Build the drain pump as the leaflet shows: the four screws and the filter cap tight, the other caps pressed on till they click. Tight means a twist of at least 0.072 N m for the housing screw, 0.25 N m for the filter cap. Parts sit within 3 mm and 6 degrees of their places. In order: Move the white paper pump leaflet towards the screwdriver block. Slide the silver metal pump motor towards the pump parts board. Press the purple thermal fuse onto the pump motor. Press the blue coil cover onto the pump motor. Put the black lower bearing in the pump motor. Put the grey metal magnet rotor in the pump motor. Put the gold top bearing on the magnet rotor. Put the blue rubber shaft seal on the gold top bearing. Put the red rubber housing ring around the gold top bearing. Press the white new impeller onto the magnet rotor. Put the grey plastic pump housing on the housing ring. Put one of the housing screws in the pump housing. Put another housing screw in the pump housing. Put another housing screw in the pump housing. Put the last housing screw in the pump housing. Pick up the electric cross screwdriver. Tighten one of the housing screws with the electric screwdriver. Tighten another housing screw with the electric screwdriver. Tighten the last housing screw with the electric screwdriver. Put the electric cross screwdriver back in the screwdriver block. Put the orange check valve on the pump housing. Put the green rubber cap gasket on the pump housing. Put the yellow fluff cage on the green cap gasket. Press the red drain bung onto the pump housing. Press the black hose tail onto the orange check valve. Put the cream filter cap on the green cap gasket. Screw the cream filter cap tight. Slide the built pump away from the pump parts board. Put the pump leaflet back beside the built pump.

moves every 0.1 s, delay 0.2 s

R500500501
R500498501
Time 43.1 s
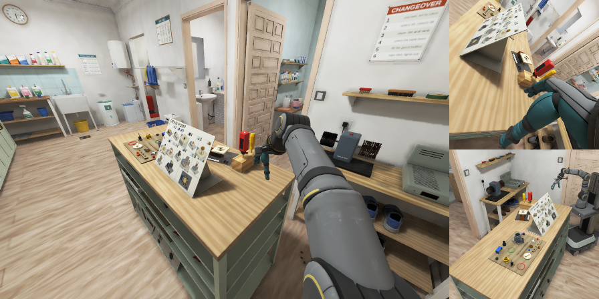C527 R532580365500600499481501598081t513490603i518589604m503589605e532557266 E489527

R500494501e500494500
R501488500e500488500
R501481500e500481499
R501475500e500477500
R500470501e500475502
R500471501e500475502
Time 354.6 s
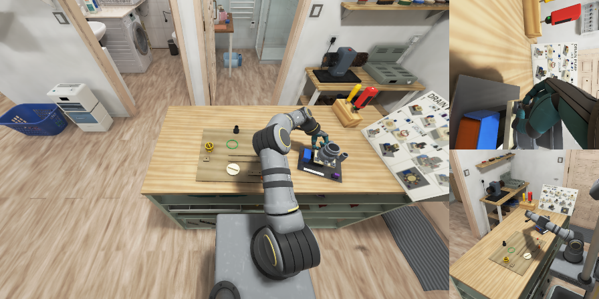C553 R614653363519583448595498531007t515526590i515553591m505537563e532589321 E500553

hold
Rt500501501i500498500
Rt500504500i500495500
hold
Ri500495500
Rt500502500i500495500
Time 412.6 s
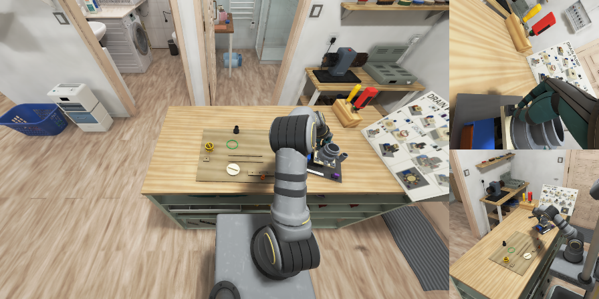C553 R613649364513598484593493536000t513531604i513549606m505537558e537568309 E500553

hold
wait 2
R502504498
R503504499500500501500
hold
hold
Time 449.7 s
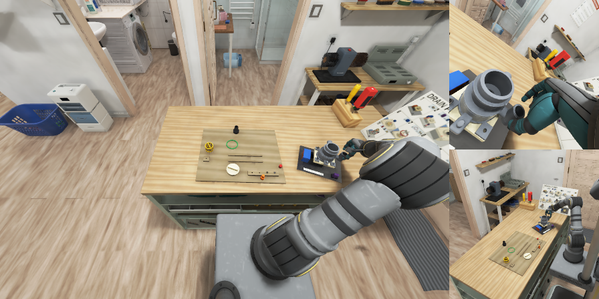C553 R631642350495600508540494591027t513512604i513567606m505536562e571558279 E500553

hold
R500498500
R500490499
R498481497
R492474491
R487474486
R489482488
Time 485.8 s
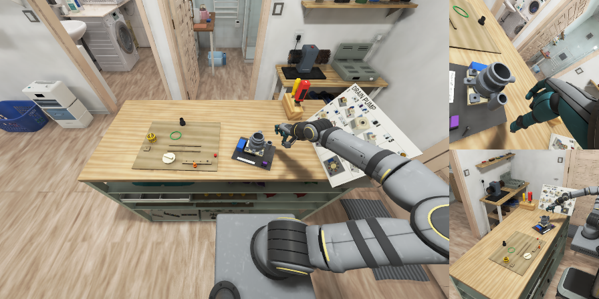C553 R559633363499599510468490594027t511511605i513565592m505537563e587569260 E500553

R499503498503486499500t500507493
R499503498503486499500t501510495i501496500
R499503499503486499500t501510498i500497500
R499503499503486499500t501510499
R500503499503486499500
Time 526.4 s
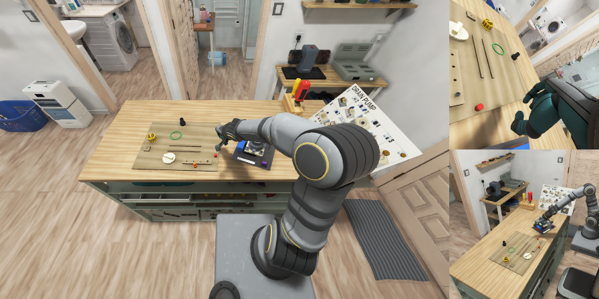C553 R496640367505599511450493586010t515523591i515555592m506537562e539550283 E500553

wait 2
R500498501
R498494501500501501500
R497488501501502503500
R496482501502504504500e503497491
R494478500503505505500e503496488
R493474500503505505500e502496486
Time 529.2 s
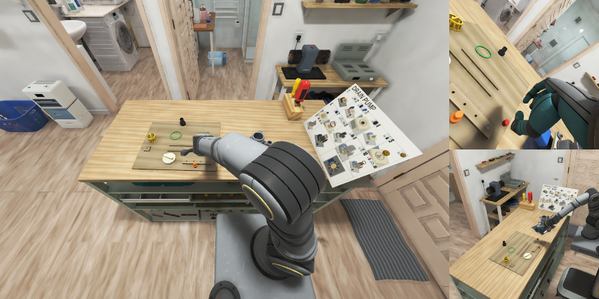C553 R479640356501600510497490599010t515523591i515555592m506537562e517551273 E500553

R501508497
hold
hold
hold
R500507501
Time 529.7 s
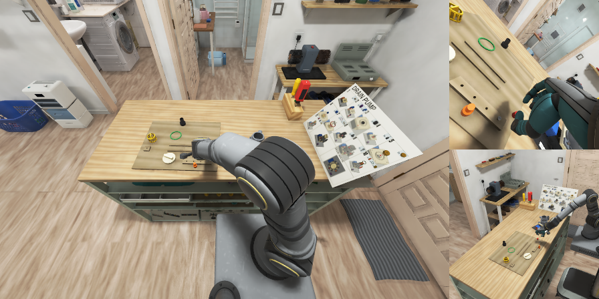C553 R478647354500600504503496600010t515523591i515555592m506537562e516552276 E500553

R500515501
R500524501
R501529501499500501500
R502527501
R502522501
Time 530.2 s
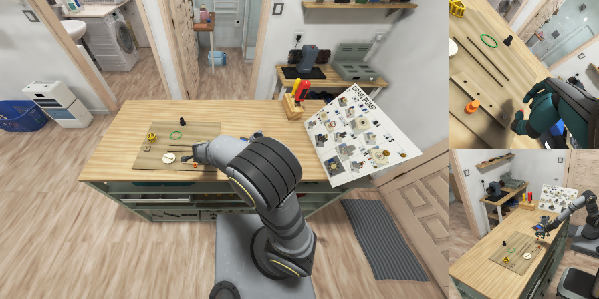C553 R478653354500600504503496600010t515523591i515555592m506537562e513554277 E500553

R502512500
hold
hold
hold
R500507500
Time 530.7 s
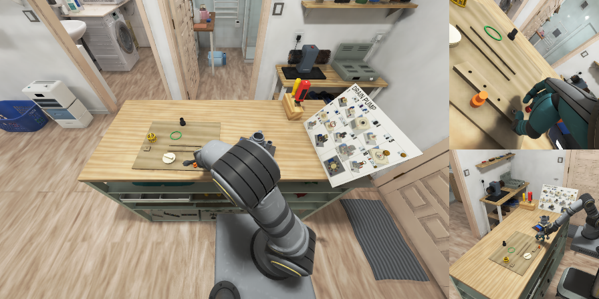C553 R479661354499600503503497600010t515523591i515555592m506537562e507558279 E500553

R500513499
R500516499
R501512499
R501507500
hold
R501501501
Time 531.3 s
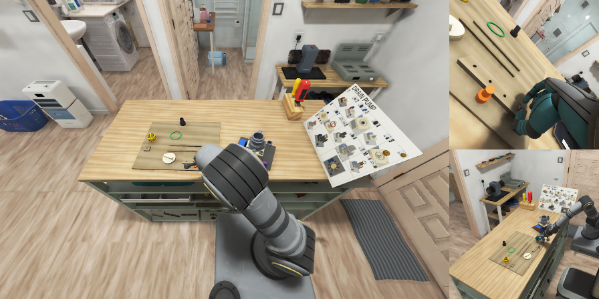C553 R478665354499600503503497600010t515523591i515555592m506537562e502560279 E500553

hold
hold
Rt500503500i500497500
Rt500505500i500495500
Ri500495500
R501499501i501495500
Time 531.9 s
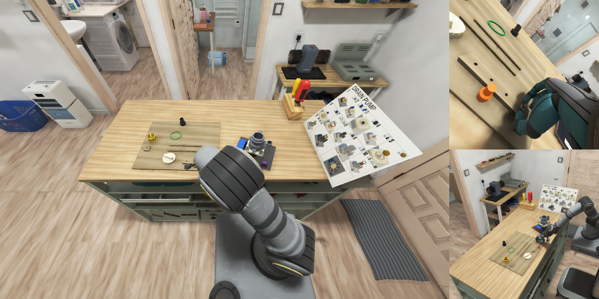C553 R478666354499600504503497600009t515524591i515555592m506537562e501561279 E500553

Ri501495500
Rt500501500i501495500
Rt500503499i500495499
Rt500501499i500498499
Rt500501498i500499498m500500498
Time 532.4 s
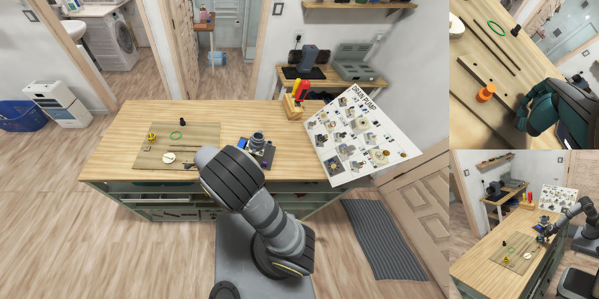C553 R478666354499600504503497600001t515528591i516547592m506537562e501561279 E500553

hold
Rt501503499i501497499m500500497
hold
hold
hold
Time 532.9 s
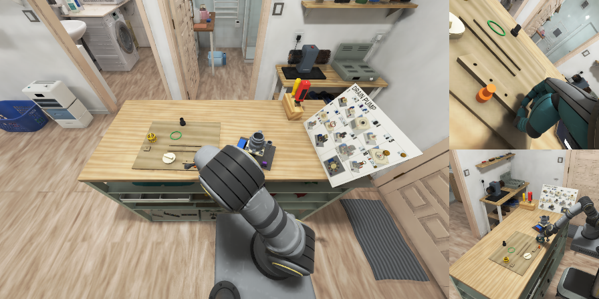C553 R478666354499600504503497600001t515528590i516546591m506537560e501561279 E500553

hold
R501499500
R501498500
R501496500
R501495500
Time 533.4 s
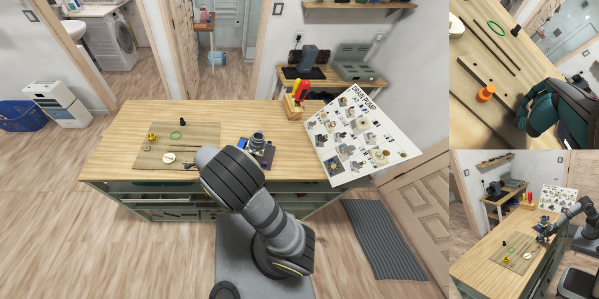C553 R478666354499600504503497600000t515529590i516546592m506537558e501561279 E500553

R501495501
R501494501
R501493501
R501491500
R502489500
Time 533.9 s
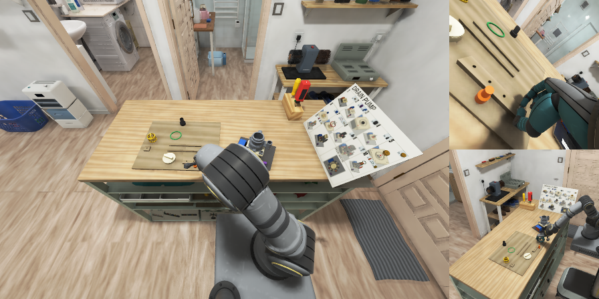C553 R478664354499600504503497600000t515529590i516545592m506537558e503560279 E500553

R502487500
R501487500
R501491500500499499500
hold
hold
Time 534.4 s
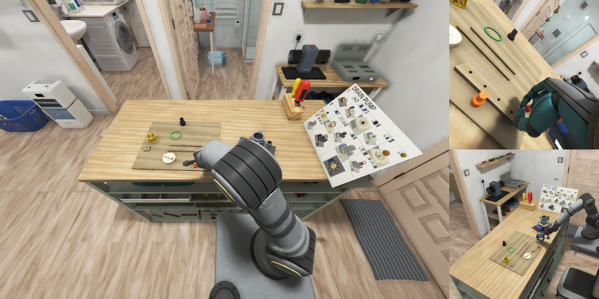C553 R478659354499600504503496600000t515529590i516545592m506537558e507557278 E500553

hold
R506494509498499501500
R511487518497498502500
R519479530494497503500
R525475537492496504500
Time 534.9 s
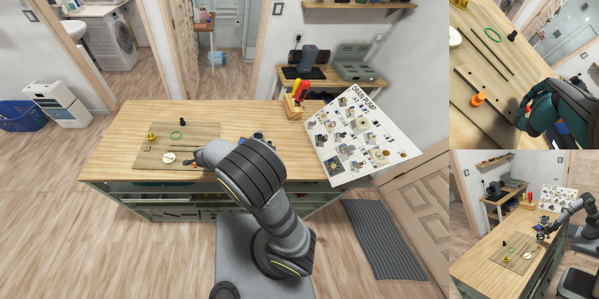C553 R479658354500600504502496600000t515529590i516545592m506537558e509556279 E500553

R532473542492495504500
R539475542492494504500
R546479539492494504500
R552483535492494504500
R554485533493495504500
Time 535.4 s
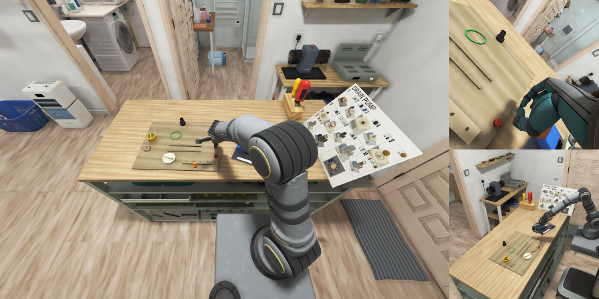C553 R489648369495600492496508600000t515529590i516545592m506537558e524555289 E500553

R555486532493495504500
R554487532493495504500
R554488531493495504500
R553489529493495504500
R554489527493495503500
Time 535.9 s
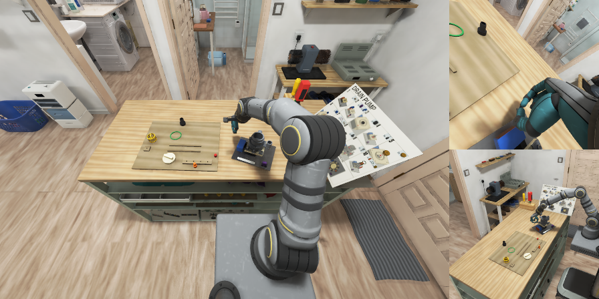C553 R510642383491598481488518598000t515529590i516545592m506537558e540559298 E500553

R556491519492495503500
R557494509492495503500
R557499494492495504500
R554503482492495504500
R544509470493496503500
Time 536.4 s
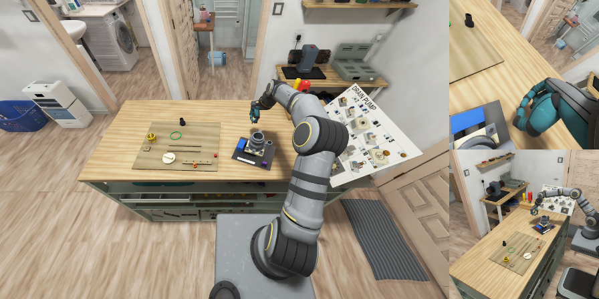C553 R533637394488594469479528594000t515529590i516545592m506537558e552569308 E500553

R531513465494496502500
R514516466
R502516473
R495515481
R494514488
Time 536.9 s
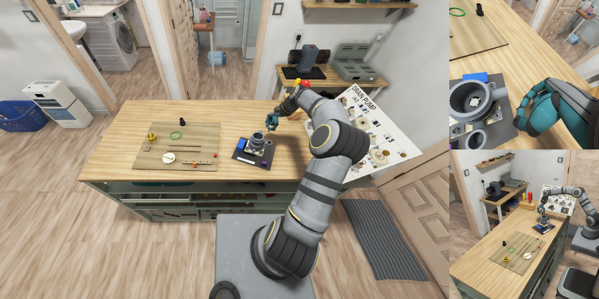C553 R553641382486590458471537588000t515529590i516545592m506537558e561568303 E500553

R495513493
R495513496
R496509498
hold
hold
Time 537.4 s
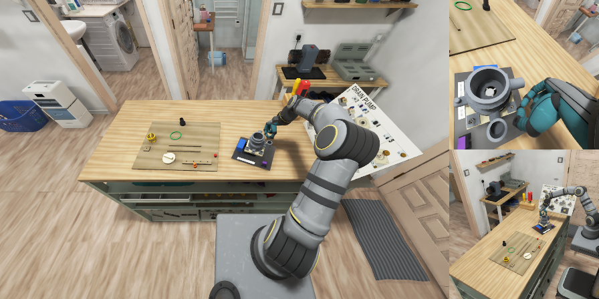C553 R551647376486589458471537588000t515529590i516545592m506537558e561566301 E500553

hold
R499502500498501499500
R497503500497501497500
R497504500496501496500
R497504500497501497500
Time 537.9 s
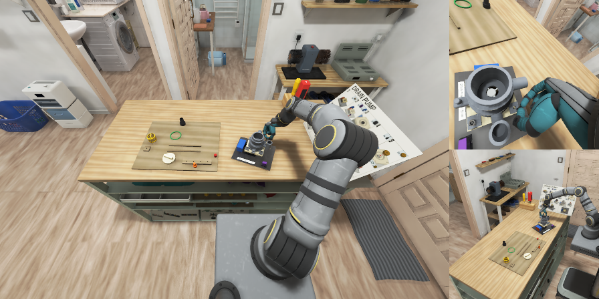C553 R550649376486589457472538588000t515529590i516545592m506537558e560566301 E500553

R498503500498501498500
R499503500
hold
hold
hold
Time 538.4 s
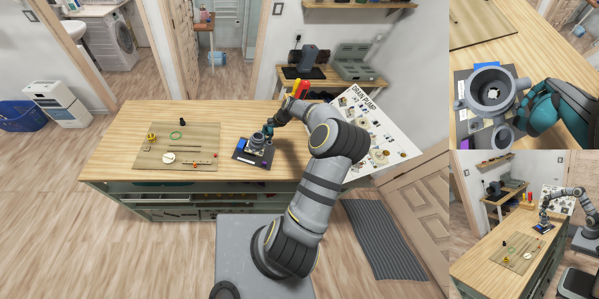C553 R549650376489588454474543587000t515529590i516545592m506537558e559567303 E500553

hold
R500500501
hold
R500501501
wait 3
R500501500
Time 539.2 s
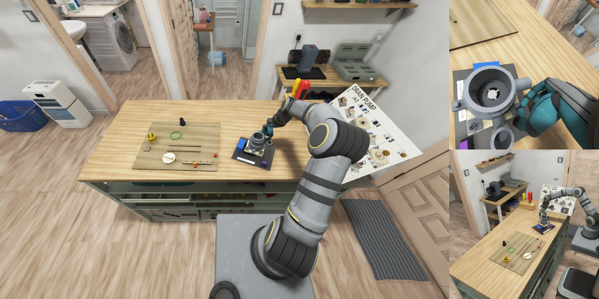C553 R549651376489588454474543587000t515529590i516545592m506537558e559567303 E500553

hold
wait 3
R501500499
hold
R500501499
hold
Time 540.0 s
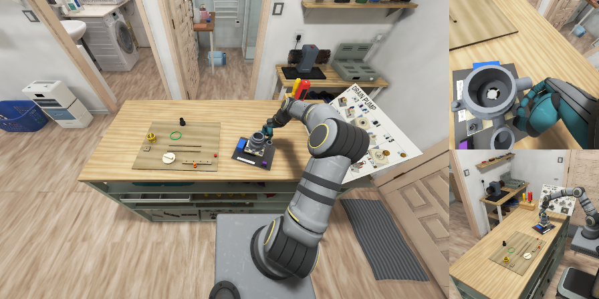C553 R549651376489588454474543587000t515529590i516545592m506537558e559567303 E500553

R500502500
R500501500
hold
hold
hold
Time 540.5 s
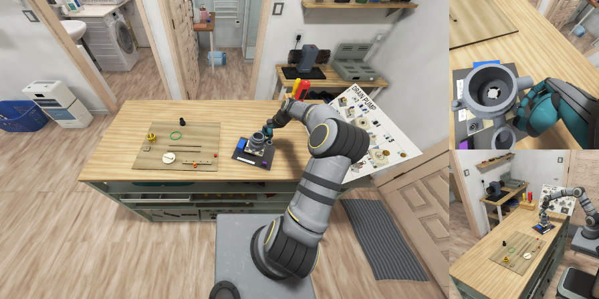C553 R549652376489588454474543587000t515529590i516545592m506537558e559567303 E500553

hold
R500500499501500497500
R499500499503500494500
R499500499504501493500
R499499499504501493500
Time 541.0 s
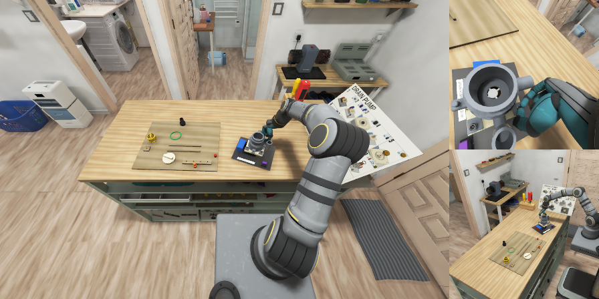C553 R549652376491588454475542587000t515529590i516545592m506537558e558567303 E500553

R500500499502501495500
hold
R500501500
R500501500
hold
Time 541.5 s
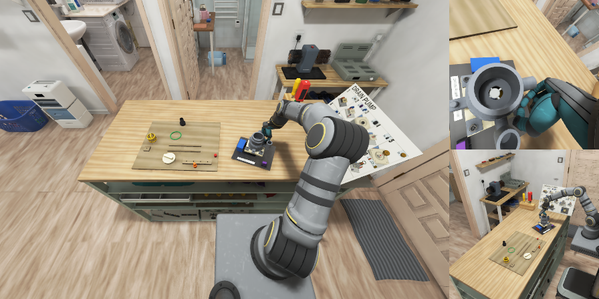C553 R549652375497591458479541589000t515529590i516545592m506537558e555564302 E500553

hold
R501500500
hold
hold
Rt500501500
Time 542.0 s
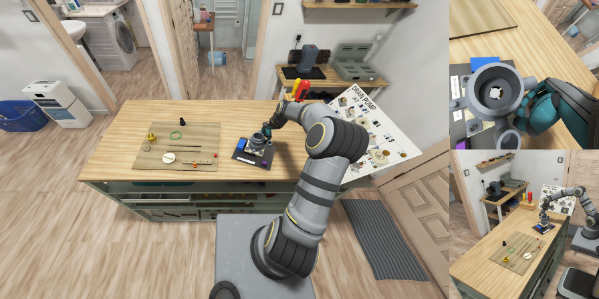C553 R549653375497591458479541589000t515529590i516545592m506537558e555564302 E500553

Rt500500499i500499500
Rt500499500i500501500
Rt500498500i500502500
Rt500497500i500503500
Rt500498500i499505500m500500501
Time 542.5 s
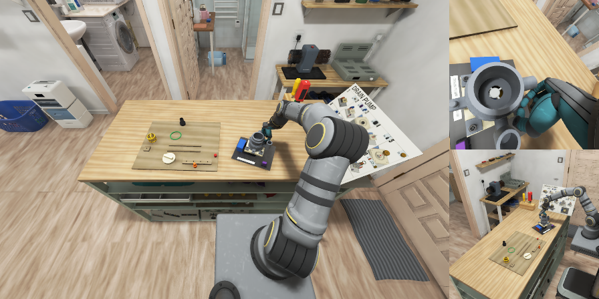C553 R549653375497591458479541589000t515528590i516546592m506537558e555564302 E500553

Rt500501500m500500502
Rt500501500i499503500m500500503
hold
hold
R500498500m500500501
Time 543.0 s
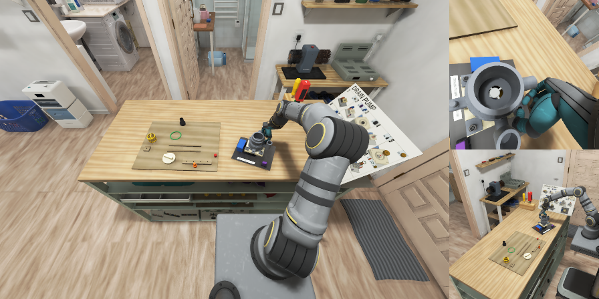C553 R549653375497591458479541589004t515527590i515551592m506536561e555564302 E500553

R501497500500500501500
R502495500501500506500e511502497
R505494501501500511500
R509493502501500515500
R512493502501499515500
R509495502502500511500
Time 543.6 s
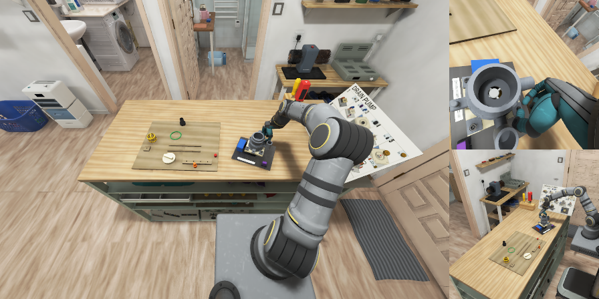C553 R550651375492591458477539589004t515527590i515551592m506536562e558565301 E500553

R505498500501500506500
R501499500
hold
hold
R504490501
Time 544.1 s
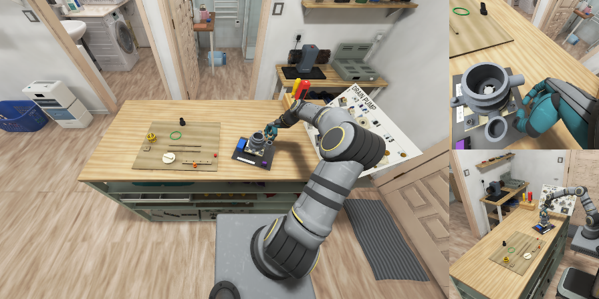C553 R552649376479589460471534590004t515527590i515551592m506536562e564567300 E500553

R507479502500501500500
R511471505502505500500
R513470507503510501500
R514473510505515502500
R514475512506518502500
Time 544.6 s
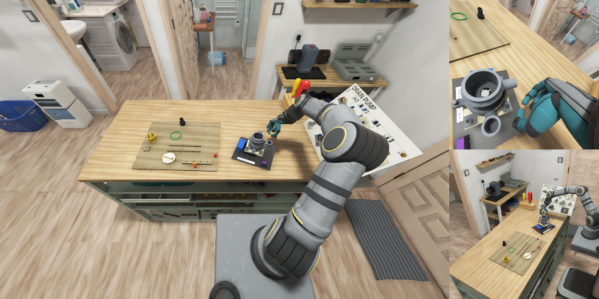C553 R555642377478590462474533591004t515527590i515551592m506536562e564566299 E500553

R514477512506520502500
R513477512506521502500
R512478513507521502500
R510479515507521502500
R507480516507521502500
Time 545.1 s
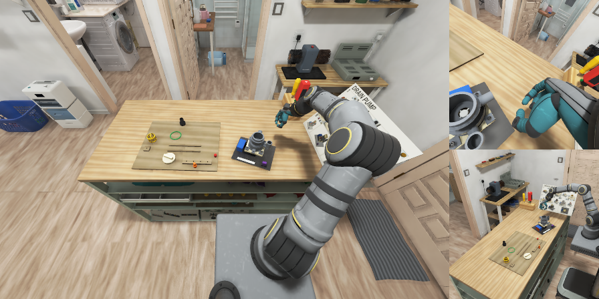C553 R560632382467591476498525597004t515527590i515551592m506536562e562561294 E500553

R503482516507520502500
R501486514507521502500
R499488512507521502500
R499490510507522502500
R498492510507522502500
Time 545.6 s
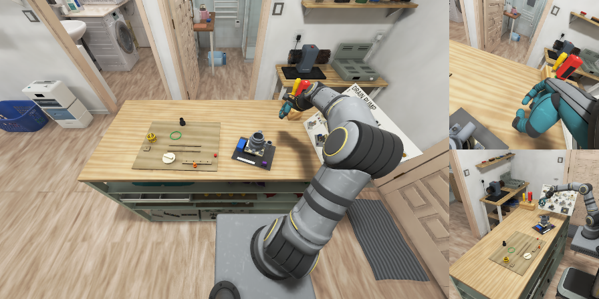C553 R562624389459591497528515595004t515527590i515551592m506536562e558558291 E500553

R496493510507521502500
R495493511506521502500
R494493511506521502500
R493493512507521502500
R492494512507521502500
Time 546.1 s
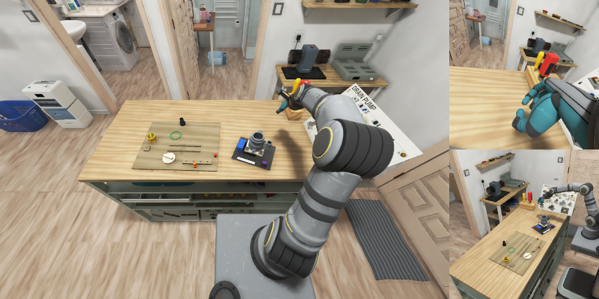C553 R560620395460589522560507580004t515527590i515551592m506536562e550554289 E500553

R491494512507521502500
R490494512507521502500
R491494512507521502500
R491494512507521502500
R491494513507522502500
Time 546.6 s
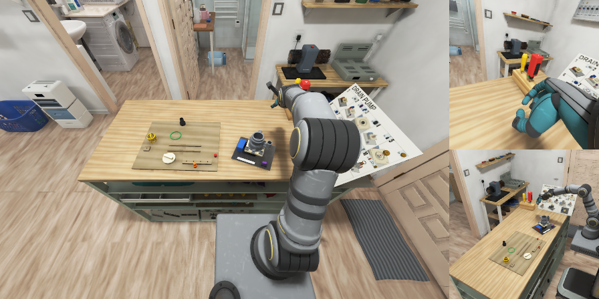C553 R557617401467584543582503557004t515527590i515551592m506536562e539554291 E500553

R491494513507521502500
R491494512506520502500
R493495510505517501500
R495497508504514501500
R497498505
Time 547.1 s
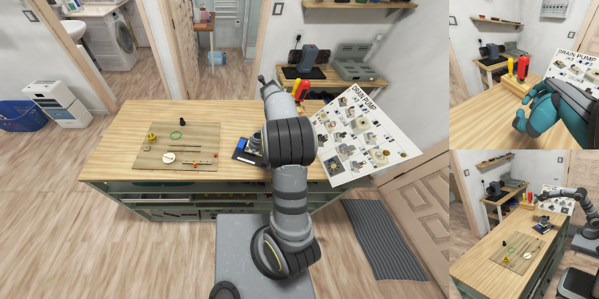C553 R553615407481578559596501529004t515527590i515551592m506536562e527557295 E500553

R499500502502504500500
R500499500501501500500
R501500500
hold
hold
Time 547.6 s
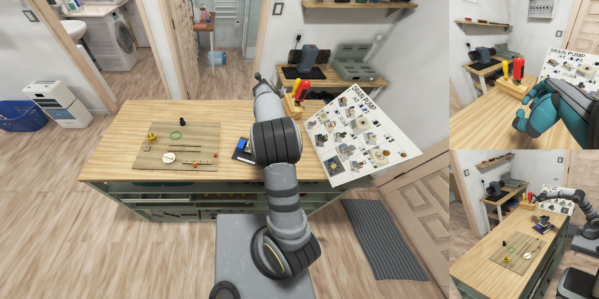C553 R552614408487576564598501520004t515527590i515551592m506536562e522560297 E500553

Rt500498504i499504505m499500504
Rt500488511i500516512m499502518
Rt500474514i500527513m498524537
Rt500471509i505528506m500544537
Rt499477502i505520500m501544522
Rt498487499i504510499m502531506
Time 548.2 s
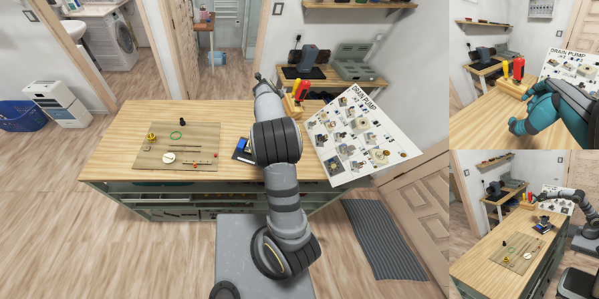C553 R552614409486576563598501520027t515515602i514568605m504540583e522560297 E500553

Rt498493498i502504499m501516500
hold
hold
Ri500501500 B501498500
Rt500499500 B503490500
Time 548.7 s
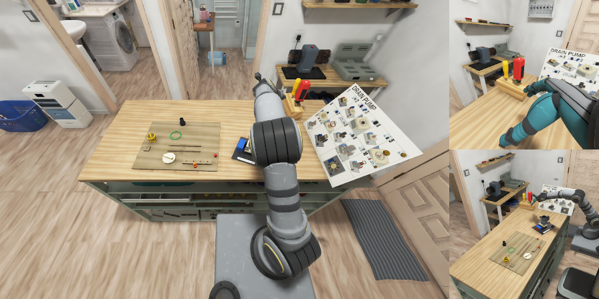C553 R552614409486576563598501520081t513491603i520589604m505589606e522560297 E500553

B508477500
B512463500
B516453500
B518446500
B519443500
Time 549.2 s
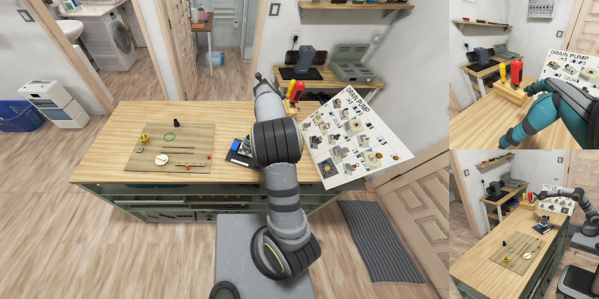C553 R552614409487576563598501520081t513489603i520589604m505590605e521560296 E500553

B519443500
B518447500
B515454500
B512465500
B508478500
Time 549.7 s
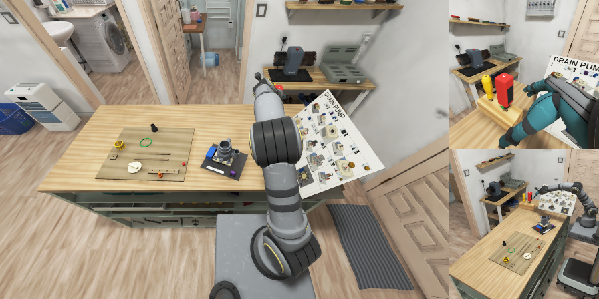C553 R552614408486576563598501520081t513489603i520589604m505590605e519560296 E500553

hold
hold
hold
hold
hold
